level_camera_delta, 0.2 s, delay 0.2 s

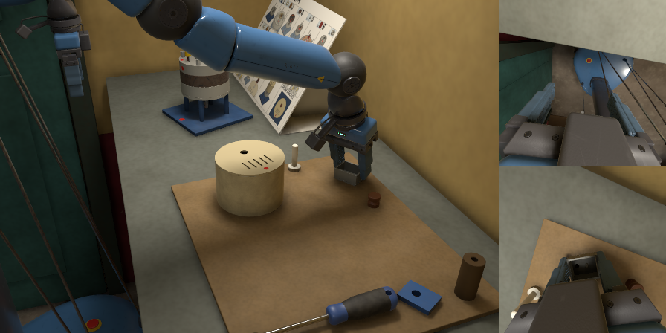R 202 521 873, 19 95 23, 77 0 -64, 49. L -404 429 1102, 0 100 0, 28 0 -96, 94. Base. Camera 1406, 0 51 86, 100 1 0

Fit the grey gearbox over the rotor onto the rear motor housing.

R472446541500483501492 L500500500 B500500500
